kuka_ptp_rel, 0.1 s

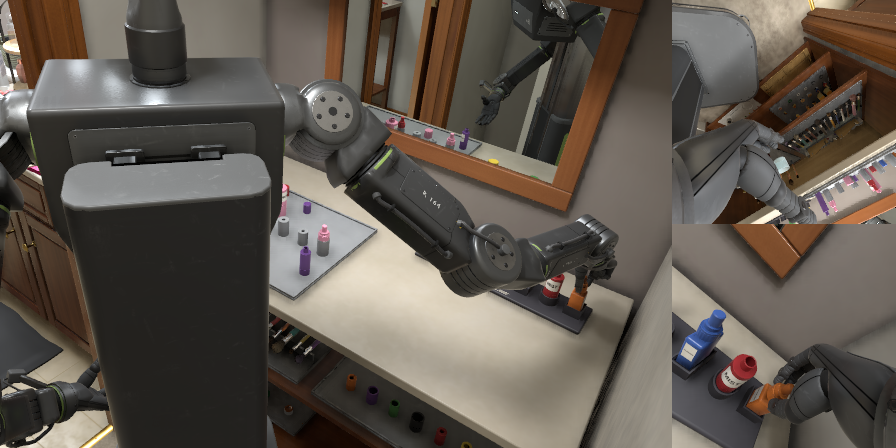R joints -39 40 68 60 58 -43 -16, 75 -800 912, -1 -9 -100, 52 -85 7, 16, tips 13 24 105, 20 53 106, 5 54 105, -8 34 50, -18 34 45. L joints -54 7 2 97 107 -50 55, 146 114 815, 64 -73 22, -5 25 97, 81, tips 13 10 103, 18 -89 104, 3 -90 105, -11 -90 102, -24 -88 86. Torso joints 848. Base. Camera -620 -2 1621, 78 -28 -56, -28 -96 8

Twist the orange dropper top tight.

R: PTP_REL {A1 0.54, A2 1.29, A3 0.04, A4 -2.48, A5 1.44, A6 -0.90, A7 -1.48}
R: GRIP(1.2)
